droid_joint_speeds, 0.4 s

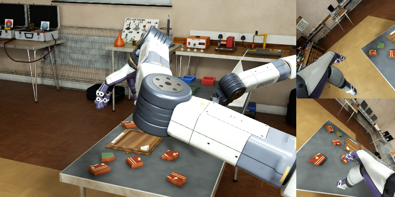R joints -7 100 0 133 56 -63 66, 442 -380 161, -1 -6 -100, 98 -21 0, 80, tips 15 0 125, 24 96 126, 7 94 126, -10 40 65, -22 39 59. L joints 106 2 -84 71 -111 88 -112, 619 -89 337, 0 0 -100, -100 0 0, 96, tips 15 12 123, 21 -106 124, 4 -106 125, -13 -107 122, -28 -104 102. Torso joints 627. Base. Camera 192 848 688, 33 -89 -30, -94 -35 2

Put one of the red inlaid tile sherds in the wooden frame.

[-0.82, 0.42, 0.48, -0.04, -0.22, 0.19, 0.61, 0.12, 0.000, -0.005, -0.001, 0.000, 0.000, 0.000, -0.002, 0.003, 0.000, 0.000, 0.000, 0.000, 0.000, 0.000, 0.000, -0.01, 0.00, -0.01, 0.00, -0.01, -0.01, 0.01, 0.00, 0.000, 0.000, 0.000, 0.000, 0.000, 0.000, 0.000, 0.000, 0.000, 0.000, 0.000, 0.000, 0.000, 0.000, 0.000, 0.010, 0.000, 0.000, 0.000]
